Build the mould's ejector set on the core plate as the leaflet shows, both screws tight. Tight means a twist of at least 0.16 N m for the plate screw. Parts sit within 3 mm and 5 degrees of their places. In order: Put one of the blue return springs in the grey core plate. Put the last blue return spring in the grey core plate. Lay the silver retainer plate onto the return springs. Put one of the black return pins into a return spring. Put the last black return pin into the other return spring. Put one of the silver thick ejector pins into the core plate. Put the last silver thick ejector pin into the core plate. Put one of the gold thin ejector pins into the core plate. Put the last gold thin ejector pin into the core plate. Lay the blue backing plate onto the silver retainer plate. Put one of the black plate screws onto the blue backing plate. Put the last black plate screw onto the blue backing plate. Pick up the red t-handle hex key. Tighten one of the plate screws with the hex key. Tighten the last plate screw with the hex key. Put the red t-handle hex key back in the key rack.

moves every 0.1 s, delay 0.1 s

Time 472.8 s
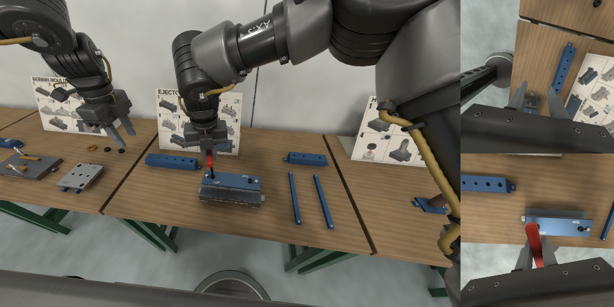C546 R483592332500600500599500514018e537499302 L422576337500600500515500599040e379498294

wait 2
R500501500500502500500
R500502500500505500500
R500502500500508500500
R500501500500509500500
R500501500500509500500
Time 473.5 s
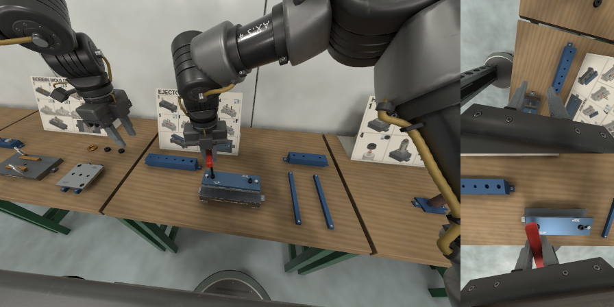C546 R483592332501600501600499508018e537500302 L422576337500600500515500599040e379498294

R500501500500509500500
R501501500500509501500
R501501500500509501500
R500501500500509500500
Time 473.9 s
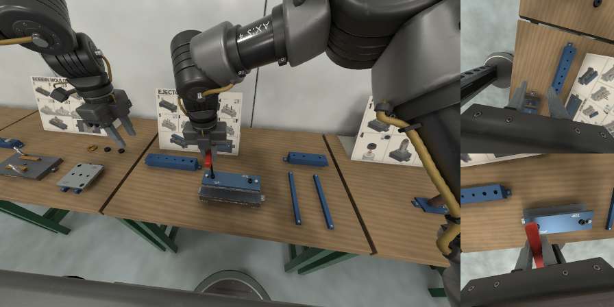C546 R483592332501600501600499496018e537501303 L422576337500600500515500599040e379498294

R500501500500509500500
R500501500500509500500
R500502500500509500500
R500501500500509500500
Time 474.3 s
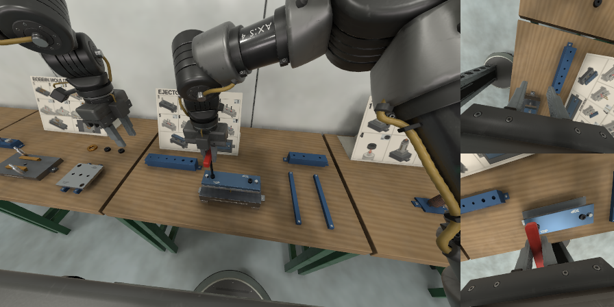C546 R483592332500600501599500486018e538501304 L422576337500600500515500599040e379498294

R500501500500509500500
R500501500500510500500
R500501500500510500500
R500500500500509500500
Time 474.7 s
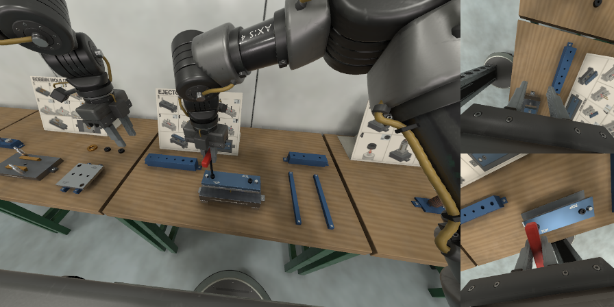C546 R483593332500600501596500472018e538502304 L422576337500600500515500599040e379498293

R500500500500509500500
R500501500500509500500
R500502500500509500500
R500502500500509500500
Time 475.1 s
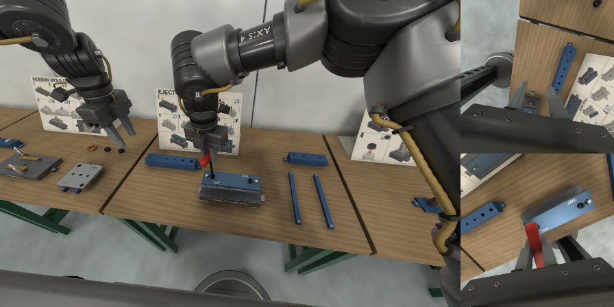C546 R483593332501600500592500460018e538503305 L422576337500600500515500599040e379498294

R500501500500509500500
R500501500500509500500
R500501500500509500500
R500499500500497500500
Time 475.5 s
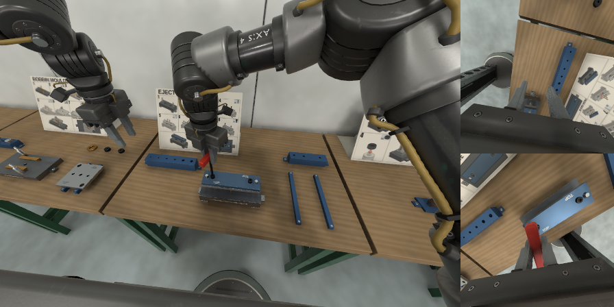C546 R483593332501600500586499449018e538505306 L422576337500600500515500599040e379498293

hold
hold
hold
hold
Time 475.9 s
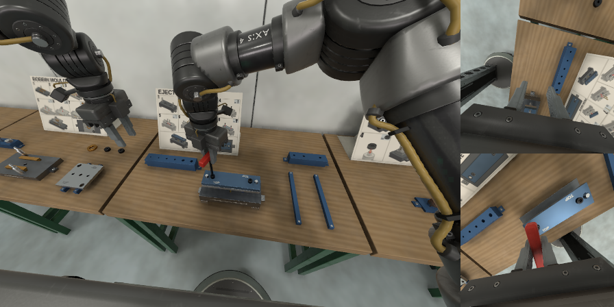C546 R483593332501600500588499452018e538505306 L422576337500600500515500599040e379498293

R500500500
R500501500
R500502500
R500503500
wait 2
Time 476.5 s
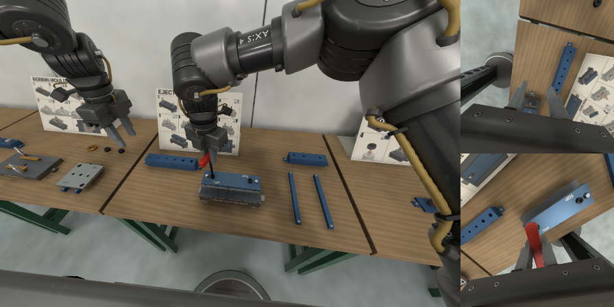C546 R483593332501600500588499452018e538505306 L422576337500600500515500599040e379498294

R500502500
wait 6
R501503500
hold
hold
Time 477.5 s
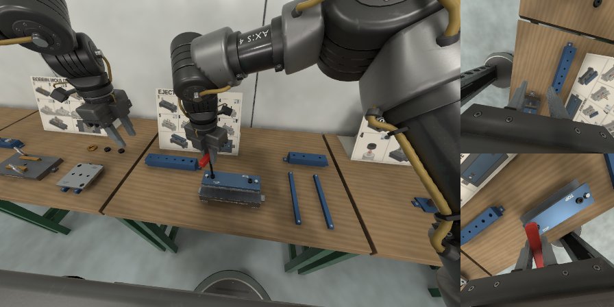C546 R483593332501600500588499452018e538505306 L422576337500600500515500599040e379498294

R500504500500506500500
R500504500500516500500
R500504500500525500500
R500504500500528500500
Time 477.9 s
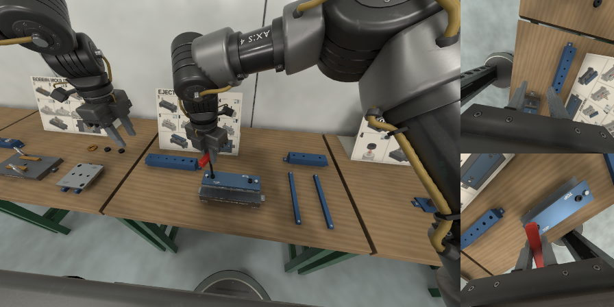C546 R483593332501600501583500444018e538505307 L422576337500600500515500599040e379498294

R500504500500529500500
R501503500500529500500
R501504500500529500500
R501504501499530500500
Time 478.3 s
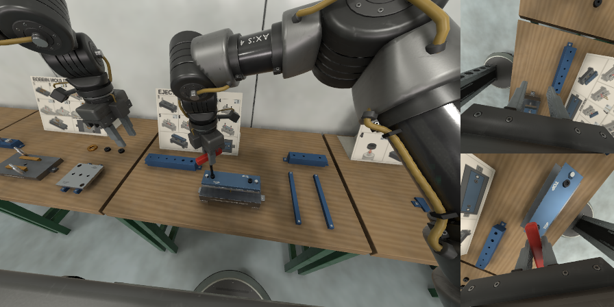C546 R483593332501600501556500417018e539508308 L422576337500600500515500599040e379498294

R501503501499530500500
R501503500500529500500
R501504500500529500500
R501504500500529500500
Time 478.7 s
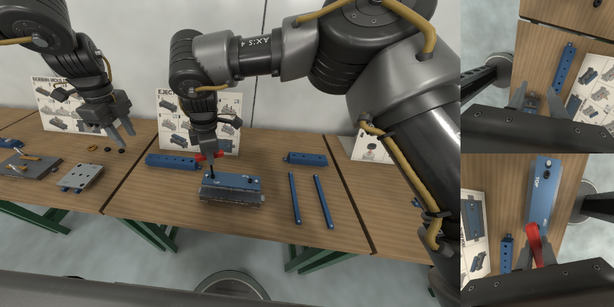C546 R483593332501600500521500402018e539511310 L422576337500600500515500599040e379498294

R501503500500530500500
R501503500500529500500
R501504500500529500500
R501504500500529500500
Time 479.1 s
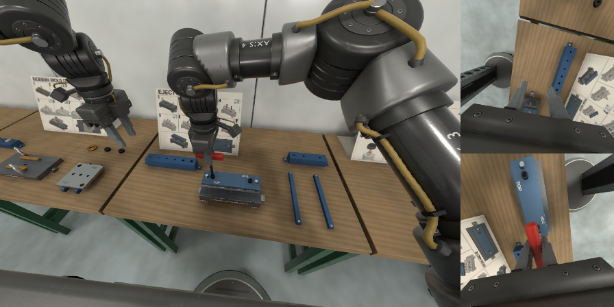C546 R483593332501600501482501402018e540514312 L422576337500600500515500599040e379498294

R501504500500530500500
R501503501499530500500
R501503501499529500500
R501504500500529500500
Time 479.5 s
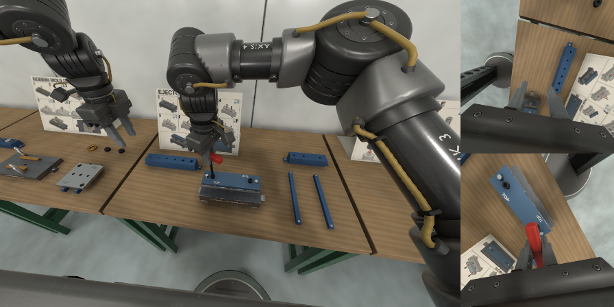C546 R483594332501600501446501416018e540517313 L422576337500600500515500599040e379498294

R501501500500522500500
R500499500500511500500
R501498500500500500500
R500498500500496499500
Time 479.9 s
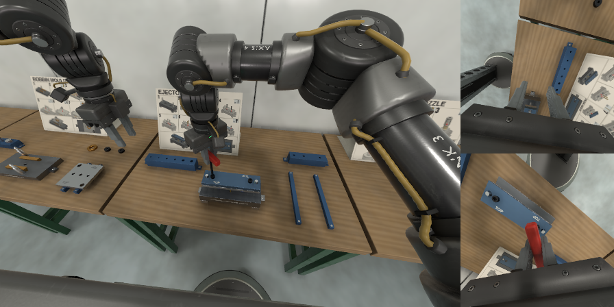C546 R483593332500600500424500435018e540519314 L422576337500600500515500599040e379498294

R501498500500496500500
R500498500
R501497500
R500496500
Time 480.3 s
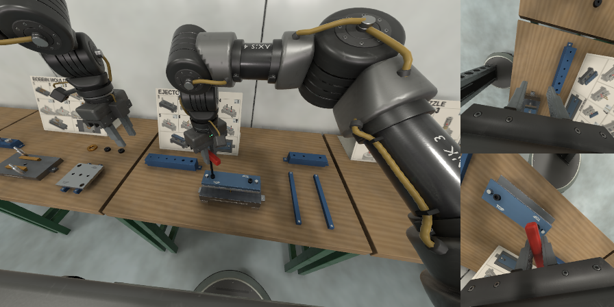C546 R483593332500600500427500432018e541518314 L422576337500600500515500599040e379498294

hold
hold
hold
hold
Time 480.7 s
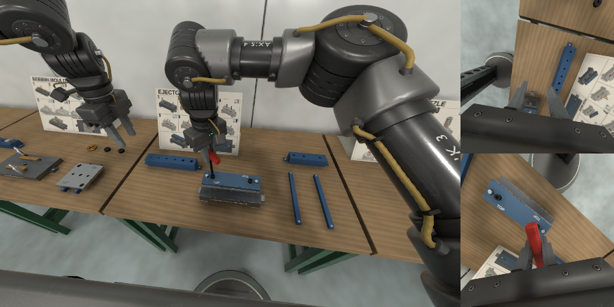C546 R483592332501600500427500432018e540517313 L422576337500600500515500599040e379498293

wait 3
Re501496498
R500500500500490500500e500487494
R500499500500473500500e500481491
R500499500500458500500
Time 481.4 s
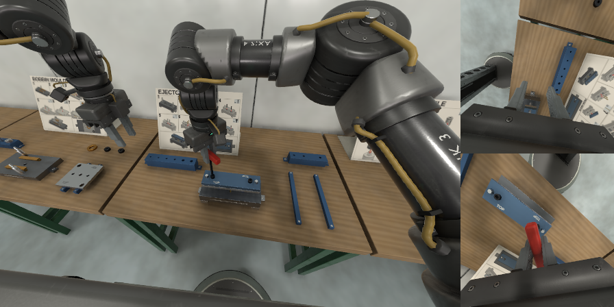C546 R483592332501600500429500429018e540515312 L422576337500600500515500599040e379498293

R500499499501452500500
R500499500500451500500
R501500500500451500500
R501500500500451500500e499488493
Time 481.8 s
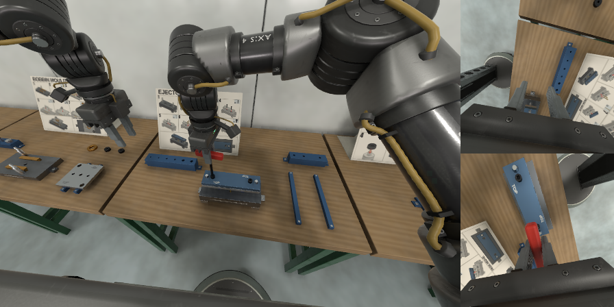C546 R483592332501600501474501403018e540510310 L422576337500600500515500599040e379498294

R500499500500451500500
R500499500500451500500
R500499500500451500500
R501500500500451500500
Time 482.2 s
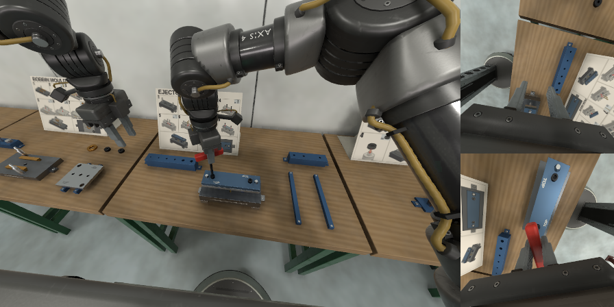C546 R483592332501600500539500408018e539506307 L422576337500600500515500599040e379498293

R501499499500451500500e497487491
R501499499500451500500
R500499499501451500500
R500499500500451500500
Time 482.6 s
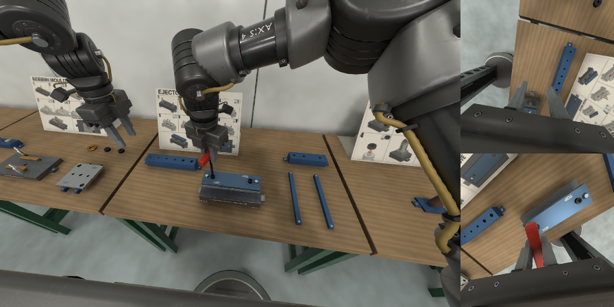C546 R483592332500600500591500459018e538502304 L422576337500600500515500599040e379498293

R500499500500451500500
R501499500500461500500
R500500500500479500500
R500499500
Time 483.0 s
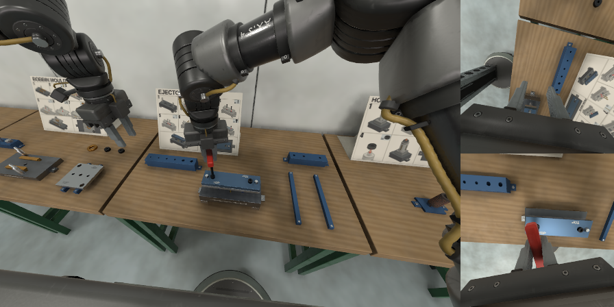C546 R483592332500600501598500520018e537498301 L422576337500600500515500599040e379498293

hold
R500499500500500500500
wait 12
R500499499
hold
hold
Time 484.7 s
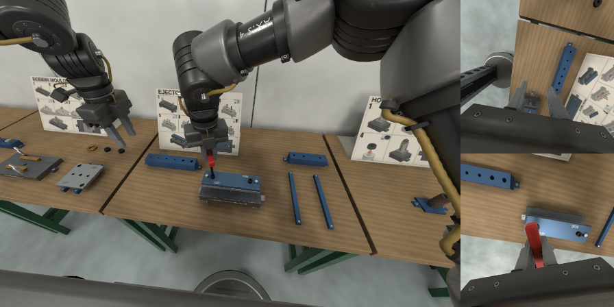C546 R483592332500600501597500526018e536498300 L422576337500600500515500599040e379498293

R500500499
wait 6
R500500500
R500501500
R500502500
R500502500
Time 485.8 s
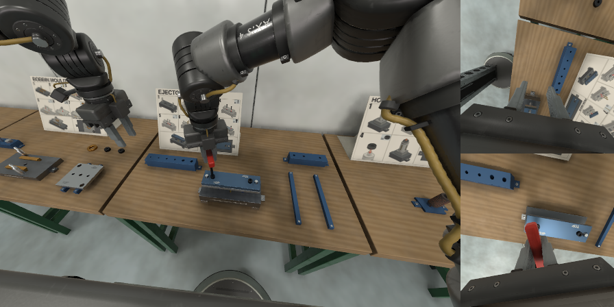C546 R483592332500600501597499526018e536498301 L422576337500600500515500599040e379498293

R500502500
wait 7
R500500500
hold
hold
hold
hold
hold
hold
R500501500
hold
R500502500500502500500
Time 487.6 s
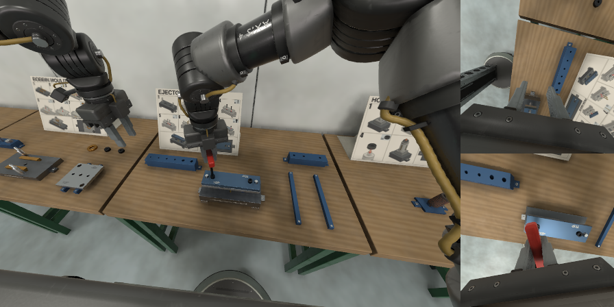C546 R483592332500600501597499526018e536498301 L422576337500600500515500599040e379498294

R500502500500505500500
R500501500500508500500
R500501500500509500500
R500501500500509500500
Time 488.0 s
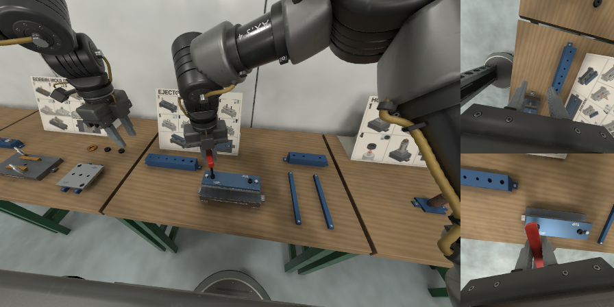C546 R483592332501600501598499519018e536499301 L422576337500600500515500599040e379498294

R500502500500509500500
R500502500500509500500
R500501500500509500500
R501501500500509501500
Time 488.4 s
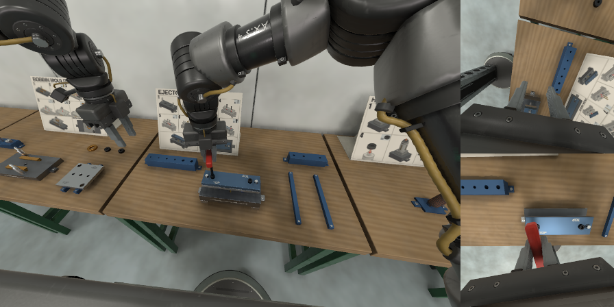C546 R483592332501600501600499507018e536499302 L422576337500600500515500599040e379498294

R501502500500509501500
R500502500500510500500
R500502500500510500500
R500501500500509500500
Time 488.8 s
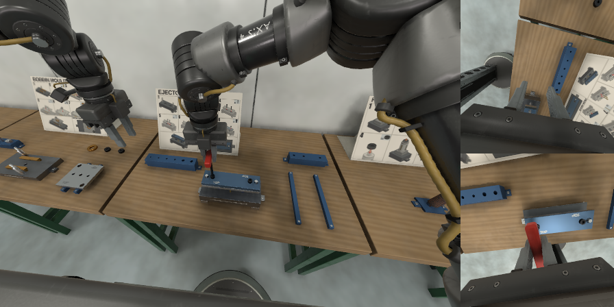C546 R483592332500600501600500496018e537500303 L422576337500600500515500599040e379498294

R500501500500509500500
R500501500500509500500
R500502500500509500500
R500502500500509500500
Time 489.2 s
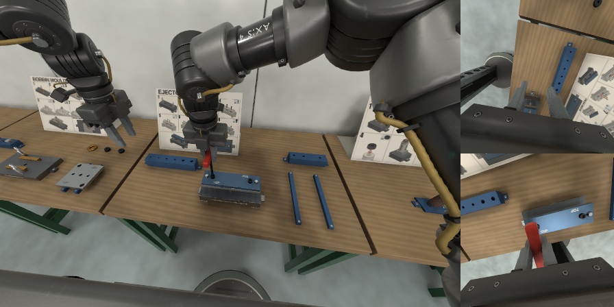C546 R483592332501600501598499483018e537501303 L422576337500600500515500599040e379498294

R500501500500509500500
R500501500500509500500
R500502500500509500500
R500502500500509500500
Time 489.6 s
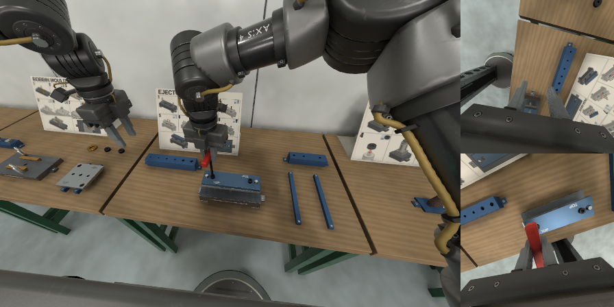C546 R483592332501600501596499471018e537502304 L422576337500600500515500599040e379498294

R500501500500509500500
R500501500500509500500
R500501500500509500500
R501501500500509501500
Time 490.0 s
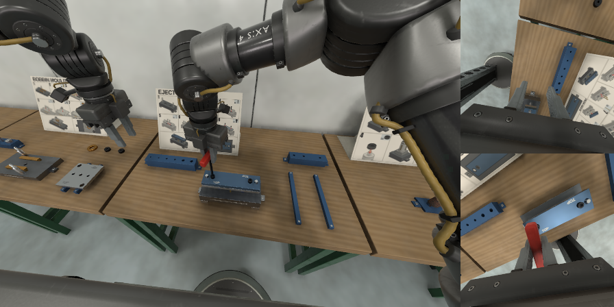C546 R483592332501600501591499459018e537503304 L422576337500600500515500599040e379498294

R501501500500509501500
R500501500500509500500
R500500500500509500500
R500501499501509500500
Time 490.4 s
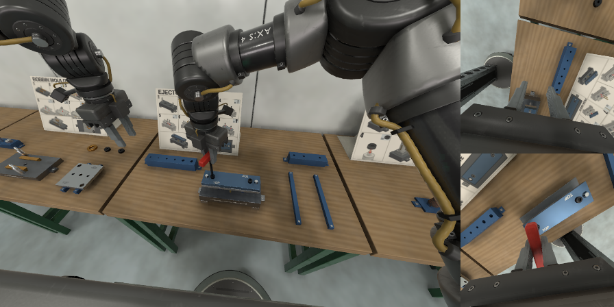C546 R483593332501600500586500449018e538504305 L422576337500600500515500599040e379498293

R500501499501509500500
R500502500500509500500
R500502501499509500500
R500501500500509500500
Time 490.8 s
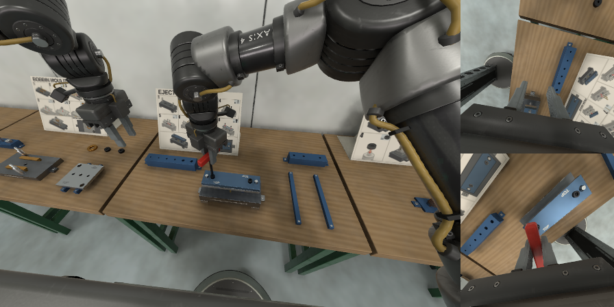C546 R483593332501600501580500440018e538505306 L422576337500600500515500599040e379498294

R500501500500509500500
R500501500500509500500
R500501500500510500500
R500499500500497500500
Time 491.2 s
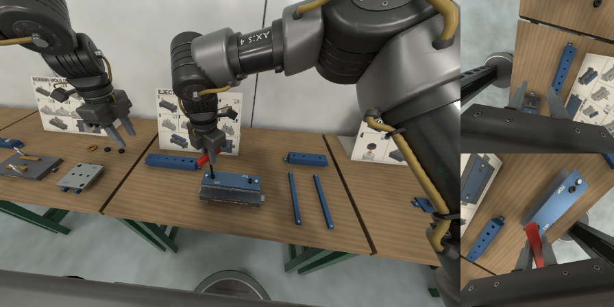C546 R483593332501600501571500430018e538506307 L422576337500600500515500599040e379498294

hold
hold
hold
hold
R500500500
